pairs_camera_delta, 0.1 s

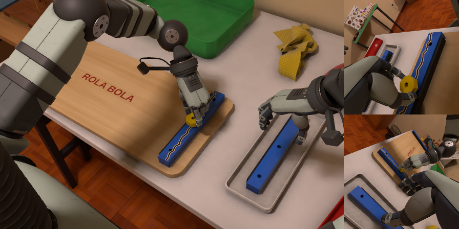R 212 33 701, 8 66 75, -80 -41 44, 58, tips 13 4 105, 18 75 105, 3 75 105, -10 75 102. L 50 8 874, 8 66 75, -48 -63 61, 19, tips 12 -18 104, 12 -60 105, 6 -38 53, -9 -36 47. Base. Camera 1485, -8 -66 -75

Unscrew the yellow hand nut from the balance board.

R: position x=+0 y=+0 z=+0 grip=+1 thumb thumb_x=+0 thumb_y=-1 thumb_z=+0 index index_x=+0 index_y=-1 index_z=+0 middle middle_x=+0 middle_y=+0 middle_z=+0 ring ring_x=+0 ring_y=-1 ring_z=+0 | L: position x=+0 y=+0 z=-1 rotation rx=-1.1 ry=-8.6 rz=-9.7 grip=-15 thumb thumb_x=+2 thumb_y=-11 thumb_z=-2 index index_x=+1 index_y=+11 index_z=-2 middle middle_x=+0 middle_y=+0 middle_z=+0 ring ring_x=+0 ring_y=+0 ring_z=+0
